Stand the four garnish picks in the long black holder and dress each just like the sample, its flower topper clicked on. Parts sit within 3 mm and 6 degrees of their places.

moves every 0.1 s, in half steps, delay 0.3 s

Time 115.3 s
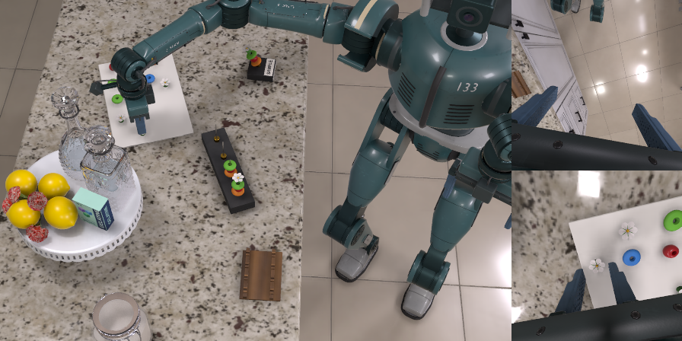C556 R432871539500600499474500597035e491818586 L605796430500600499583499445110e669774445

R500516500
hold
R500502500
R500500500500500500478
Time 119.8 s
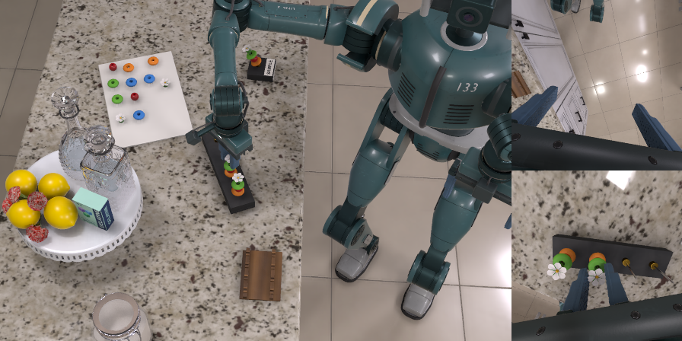C556 R488858502500600500437500577024e490812576 L605796430500600499583499445110e669774445

hold
hold
R500504500
R500496500
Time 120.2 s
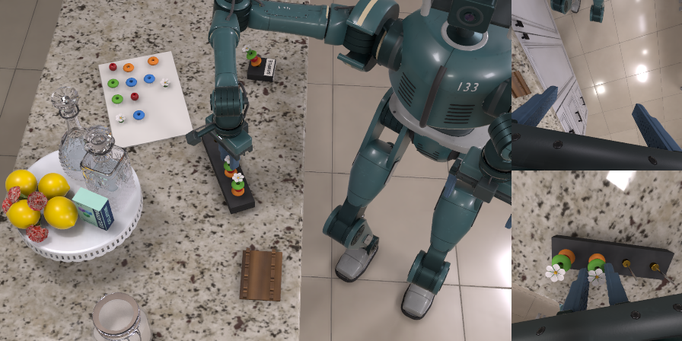C556 R488859502500600499437500577024e490812577 L605796430500600499583499445110e670774445

R498488499
R500482500
hold
R500496500
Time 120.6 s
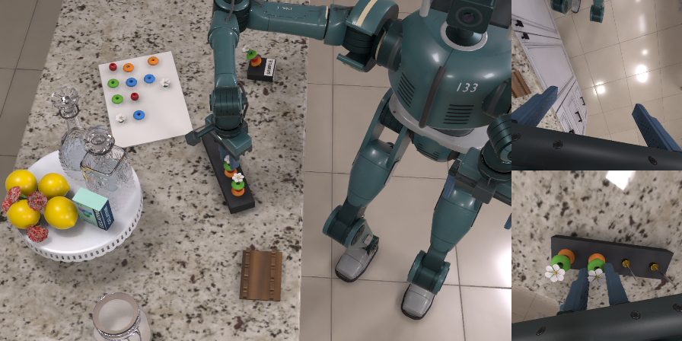C556 R488858502500600500437500577024e490812577 L604796430500600499583499445110e669774445

hold
hold
R498506499
R498512499
R500514500
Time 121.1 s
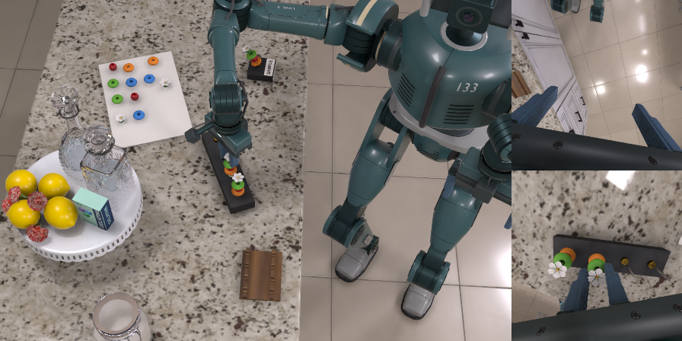C556 R488856502500600500437500577024e490812576 L605796430500600499583499445110e669774445

R500510500499500502514
R501506498499500502508
hold
R500502500
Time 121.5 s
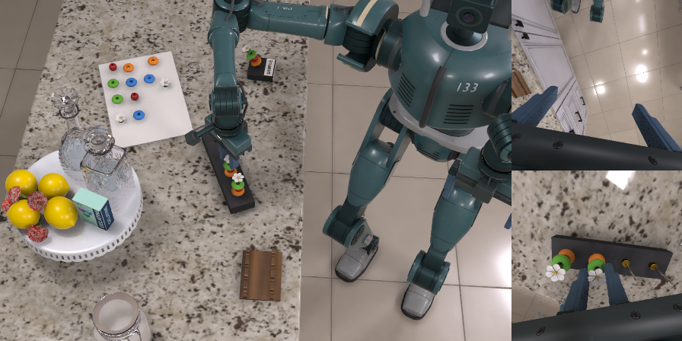C556 R488859502500600500437500577024e490812576 L605796430500600499583499445110e669774445

hold
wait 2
R502476504
R502456514500502500500
R486456543496510505500
